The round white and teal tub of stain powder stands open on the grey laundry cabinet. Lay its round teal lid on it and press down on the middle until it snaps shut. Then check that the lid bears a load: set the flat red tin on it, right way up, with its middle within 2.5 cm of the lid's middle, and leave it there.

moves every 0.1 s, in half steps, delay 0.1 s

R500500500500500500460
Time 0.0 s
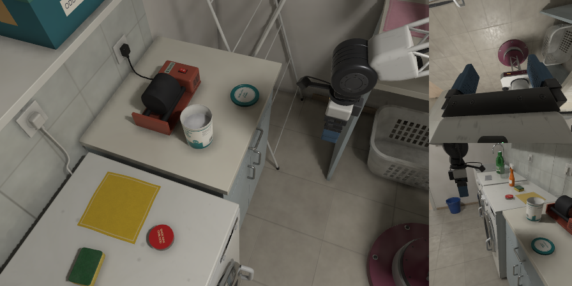C556 R567681384500600500538500592094e703560353

R493502512499506503460
R479510530498516505460
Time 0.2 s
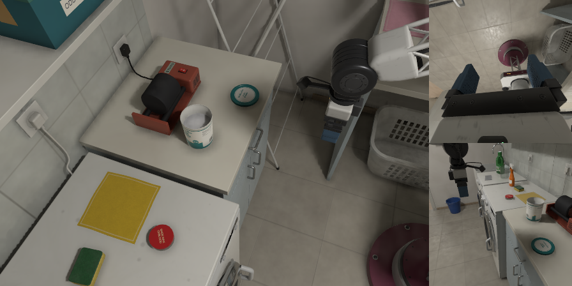C556 R567681384500600500539500592094e703560353

R466518545497524508500
R458524555496530511500
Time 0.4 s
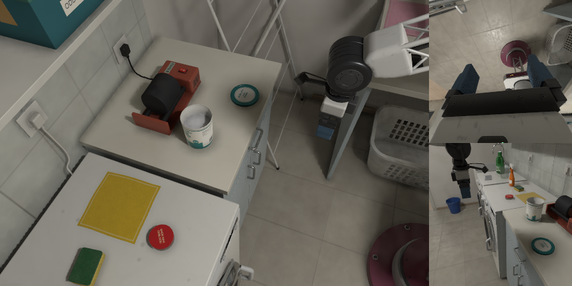C556 R564682388497600499546502589087e701561354

R455526563497532512460
R455524563497534512468
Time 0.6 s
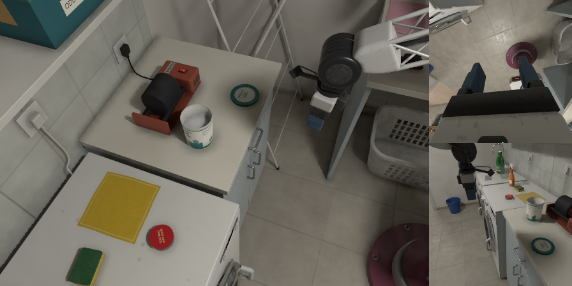C556 R559685394493600498556505583058e697562356

R455526565497534512500
R455526563495534513500
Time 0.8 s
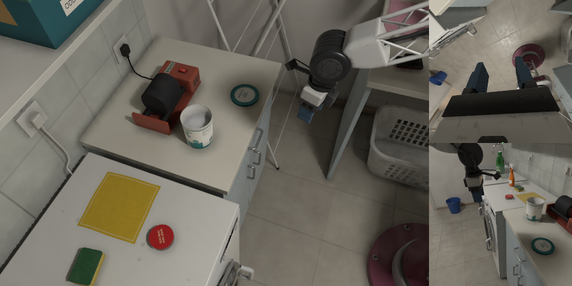C556 R554688401489599498565509575046e692563359

R453528564495534513500
R453528564497534512500
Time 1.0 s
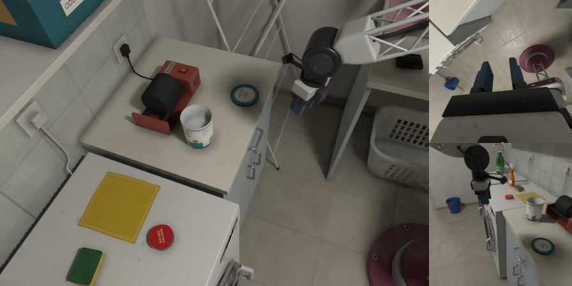C556 R549691408484599498574514566034e687565362

R454526566497534512500
R455524565497534512500
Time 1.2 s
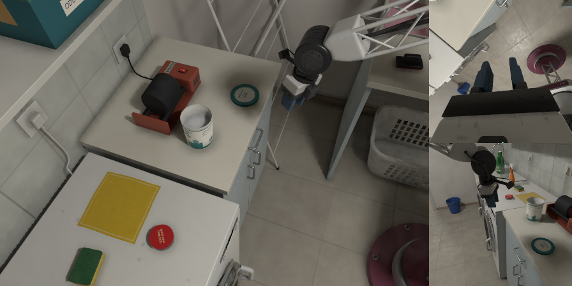C556 R544694415479598499581518556034e682567365

R456524567497534512500
R457524569497534512500
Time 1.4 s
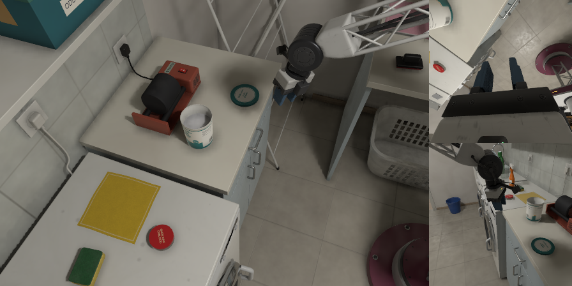C556 R539696422475597500587522545034e677569369

R460524570497534512500
R460524565497534512500
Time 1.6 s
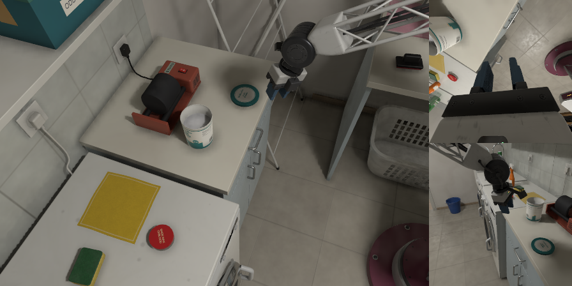C556 R534699430471596502591527533034e673571372

R458526562495534513500
R457524564496534515500
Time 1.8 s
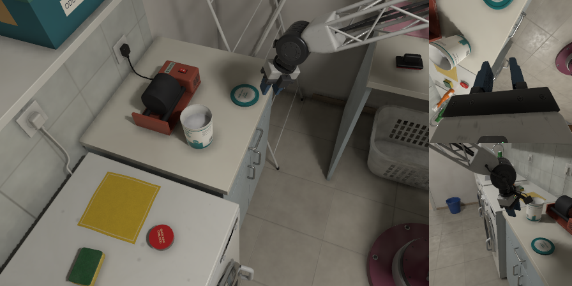C556 R530701437467594505593531521034e669573376

R456524567497534512500
R456526567497534512500
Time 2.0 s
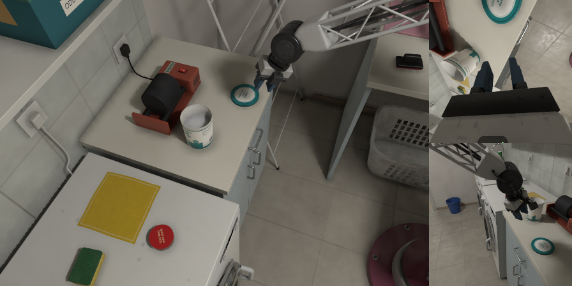C556 R525704444463593508593536509034e665576379

R453530569497534512500
R447534567497534512500
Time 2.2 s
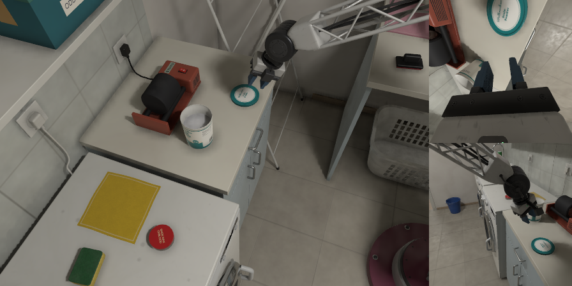C556 R520706452461591511592540496034e660579383

R439540564497534512500
R433546565497532512500
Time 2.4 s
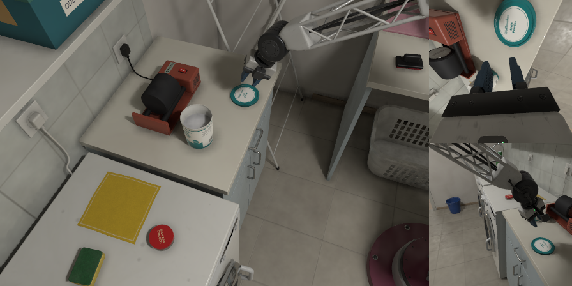C556 R514710459458590515588544484034e654583387

R428554563497530512500
R426558555499530512500
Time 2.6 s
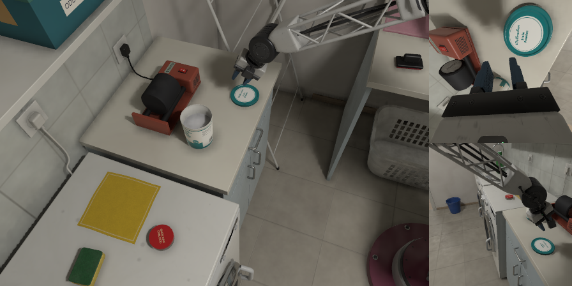C556 R507715466457588518584547473034e648588392

R435554541500524509500
R452542529499516507500
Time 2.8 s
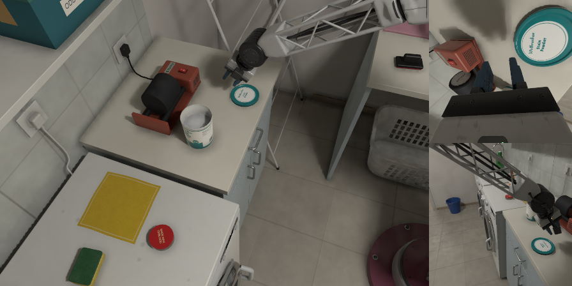C556 R499722471456587523579550464034e640594396

R473526517498510505500
hold
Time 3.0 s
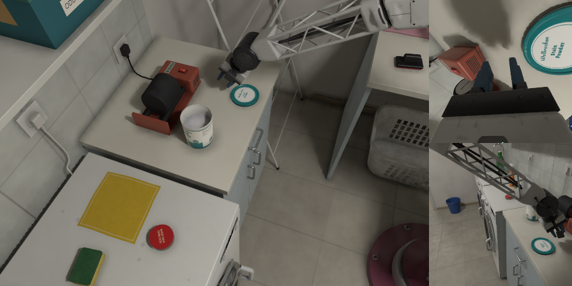C556 R494726474455586524576551459034e635599398

R498500501
hold
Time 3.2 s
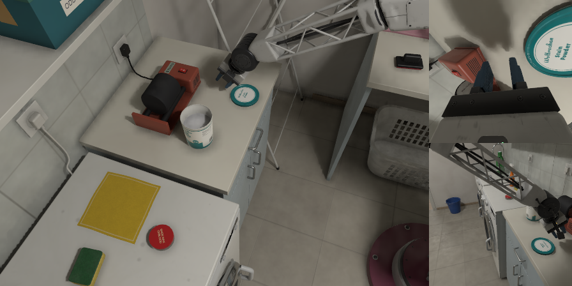C556 R494726475455586524575551459034e633600399

hold
R496514511
R489536529500502500500
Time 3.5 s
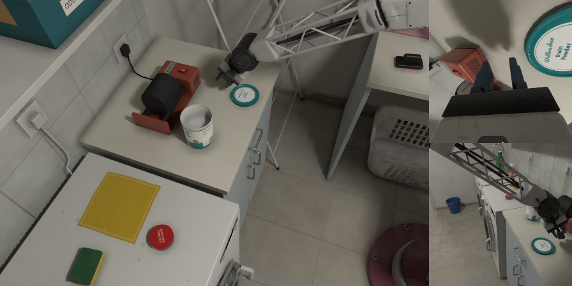C556 R494726475455586524575552459034e633600399

R492548530
R501542517502502499500
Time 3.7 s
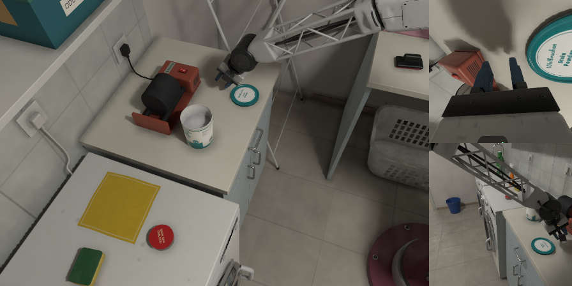C556 R493730478455586525575551458034e631603401

R518528496
R535514481
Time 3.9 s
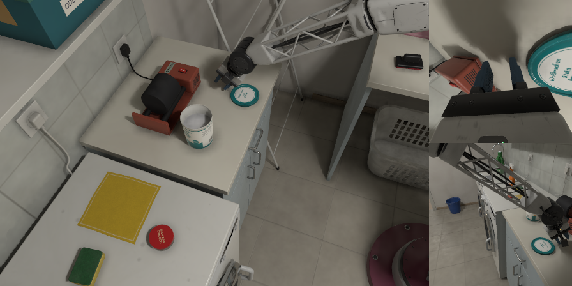C556 R493734480455586525575551458034e629605403

R545500474
R551498472
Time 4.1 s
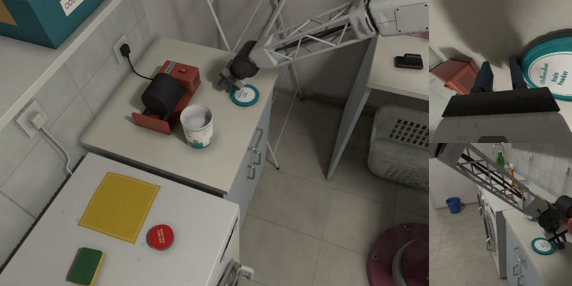C556 R496736478455586526575552458033e631604402

R551502472
R545504474
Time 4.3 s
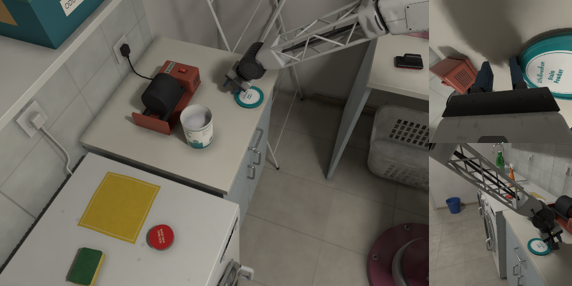C556 R502736475455586526575552458033e635601400

R533502480
hold
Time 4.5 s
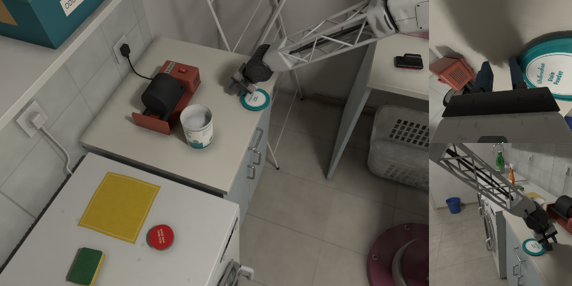C556 R507736472455586526575552458033e638598398

hold
R500498500
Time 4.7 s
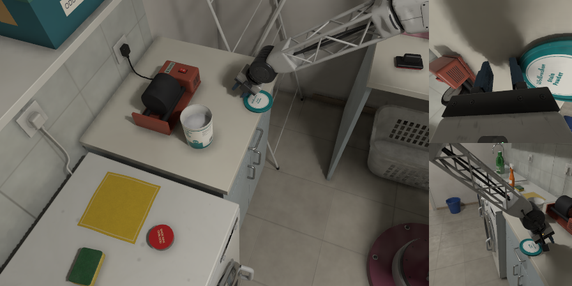C556 R509736471455586526575552458034e639597397

R502480499501500502500
R505462496503500505500
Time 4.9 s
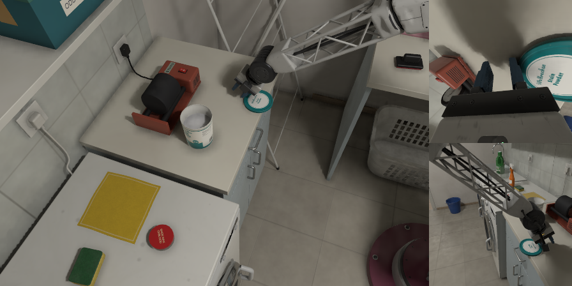C556 R509736471455586526575552458034e639597397

R516464488507500514500
R533480480513500523500
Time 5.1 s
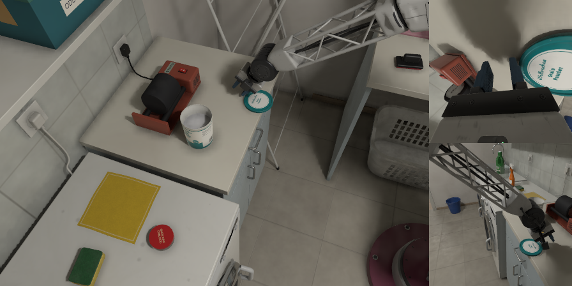C556 R509732470454585526574553458034e641595396

R544490475515500528500
R546492472517500532500
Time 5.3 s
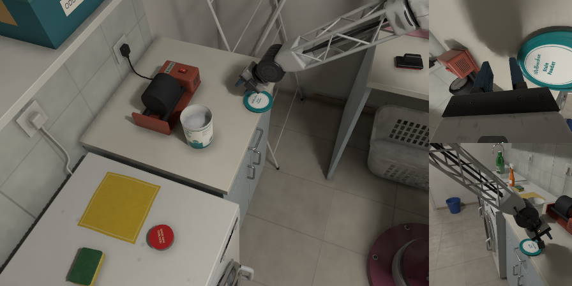C556 R513730468447579530569561461034e646592394

R549496468518500534500
R551496467520500533500e531480481
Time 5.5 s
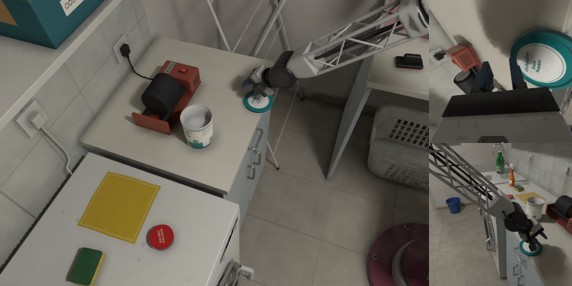C556 R518729465438570535561571465034e651589391

R549494468519500531500
R550494470517500532500
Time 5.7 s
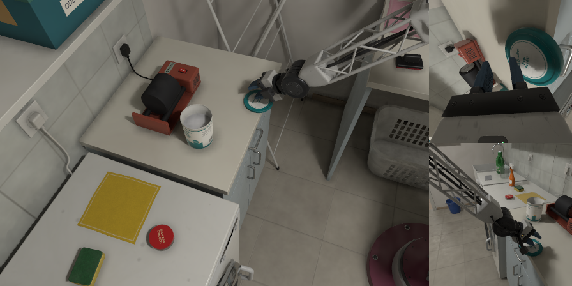C556 R523728462430560539552580471034e654587389

R550492470518500534500
R551496472520500533500
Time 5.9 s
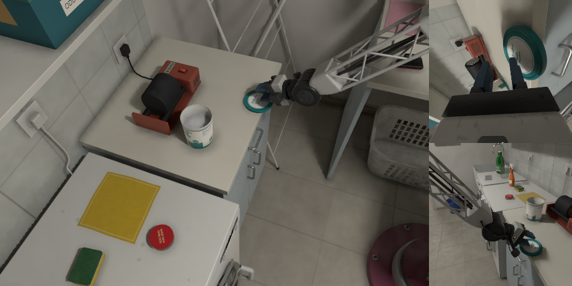C556 R528727458424548543542588476034e657586387

R547502473519500531500
R540512477517500532500
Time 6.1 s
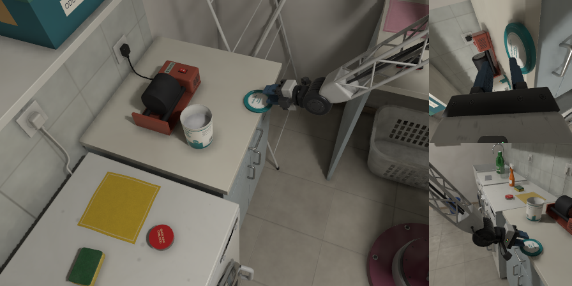C556 R534726455419535546531594483034e659586386

R528532485517500532500
R514552491516500530500
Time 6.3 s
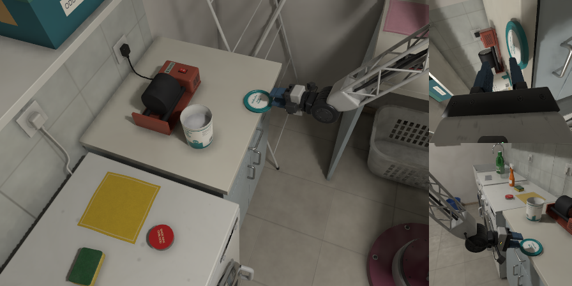C556 R539727453415523548520597489034e659587386

R505556496514500524500
R501546497511500519500
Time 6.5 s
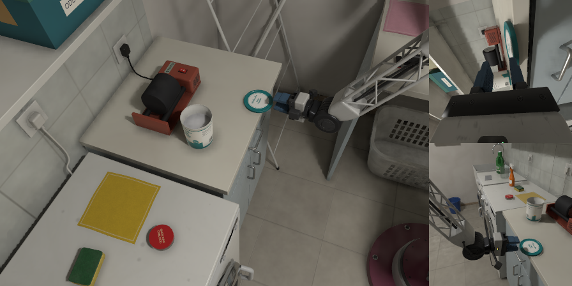C556 R541732451413510549509599495034e654593388

R500528500507500510500
hold
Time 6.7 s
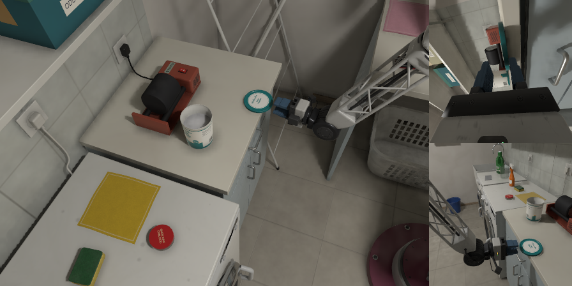C556 R541737451413502549502600499034e649598391

R498502501
hold
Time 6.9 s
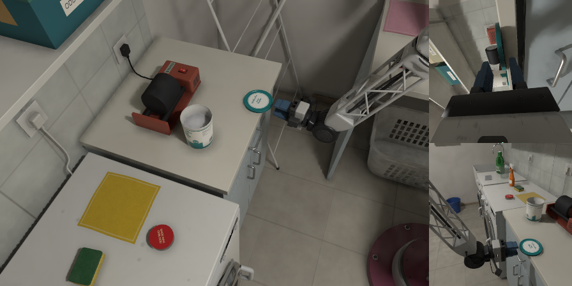C556 R541738451413500549500600500034e648600392

hold
hold
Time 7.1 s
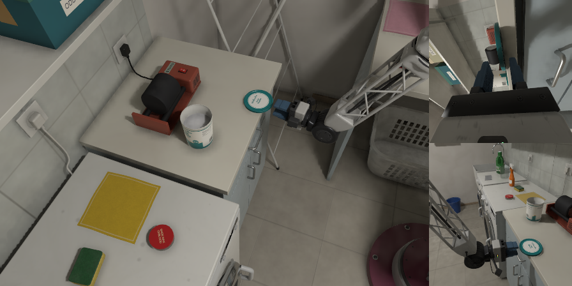C556 R541739451413500549500600500034e648600392

R490500507
R479500512
R476500514
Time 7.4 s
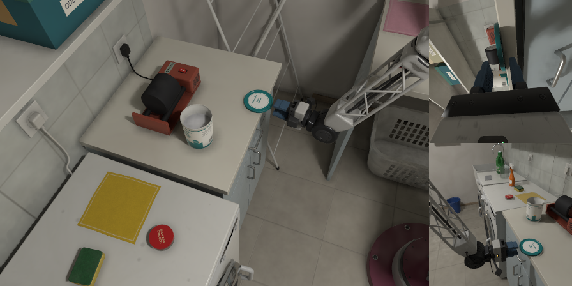C556 R540739452413500549500600500034e647600392

R479500512
R488500508
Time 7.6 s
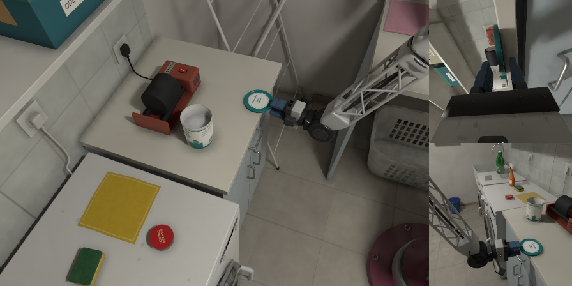C556 R537739453413500549500600500034e646601393

hold
hold
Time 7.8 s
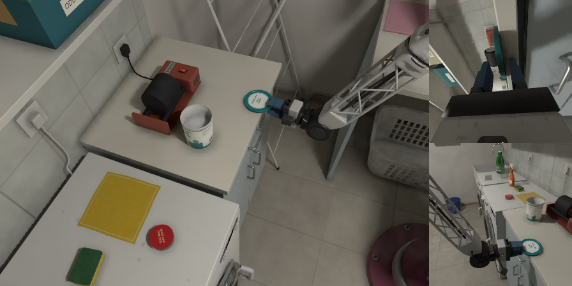C556 R536739454413500549500600500034e645602393

R500500500500500500466
hold
hold
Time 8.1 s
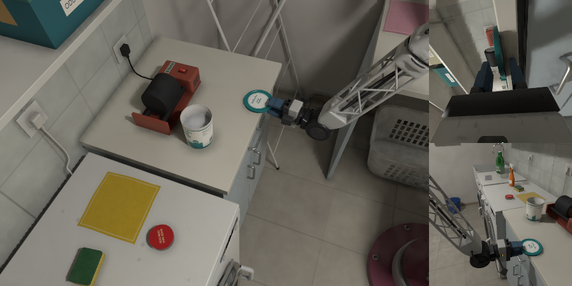C556 R536739454413500549500600500034e645602393

hold
hold
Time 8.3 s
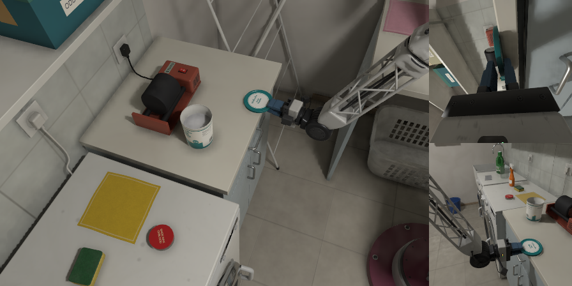C556 R536739454413500549500600500010e645602393

hold
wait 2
R496476500
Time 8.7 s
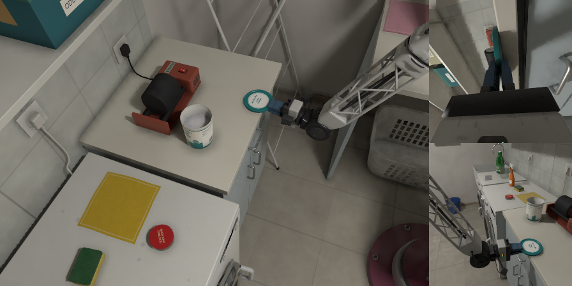C556 R536739454413500549500600500009e645602393

R488454499500498500500
R472444498501496502500
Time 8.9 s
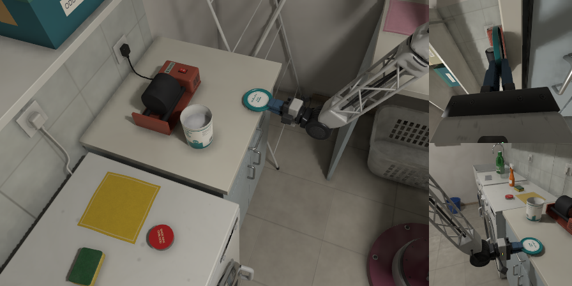C556 R535735454413500549500600500009e646601393

R460450495501496502500
R460458495501496502500
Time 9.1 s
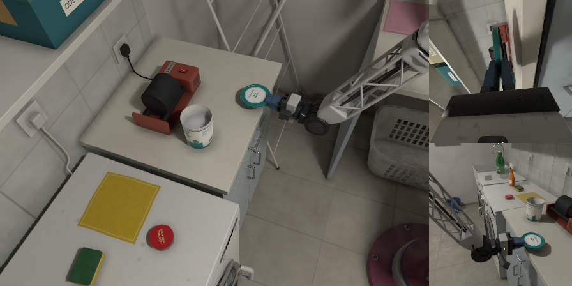C556 R532729454412499547499600500009e648598391

R469466495501496502500
R481480498
